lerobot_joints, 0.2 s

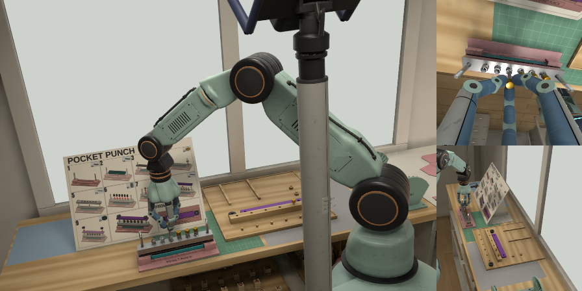R joints -40 39 87 -4 52 164, 433 358 113, -1 -1 -100, -54 -84 2, 9, tips 0 -12 147, 12 7 147, -11 6 147. Torso joints 322. Base. Camera -601 646 787, 84 -38 -38, -44 -90 -7
{"j1.pos": -39.7, "j2.pos": 38.9, "j3.pos": 87.4, "j4.pos": -3.5, "j5.pos": 51.6, "j6.pos": 164.3, "grip.pos": 6, "thumb_x.pos": 0.0, "thumb_y.pos": -11.8, "thumb_z.pos": 146.7, "index_x.pos": 11.7, "index_y.pos": 6.6, "index_z.pos": 146.6, "middle_x.pos": -10.6, "middle_y.pos": 6.5, "middle_z.pos": 146.7, "t1.pos": 322.2, "forward.pos": 0.0, "left.pos": 0.0, "turn_left.pos": 0.0}

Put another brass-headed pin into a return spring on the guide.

{"j1.pos": -39.7, "j2.pos": 39.5, "j3.pos": 87.7, "j4.pos": -3.6, "j5.pos": 50.7, "j6.pos": 164.4, "grip.pos": 0, "thumb_x.pos": 0.0, "thumb_y.pos": -4.6, "thumb_z.pos": 143.6, "index_x.pos": 3.2, "index_y.pos": 2.1, "index_z.pos": 141.8, "middle_x.pos": -1.5, "middle_y.pos": 1.0, "middle_z.pos": 141.9, "t1.pos": 322.1, "forward.pos": -0.1, "left.pos": 0.1, "turn_left.pos": 0.0}
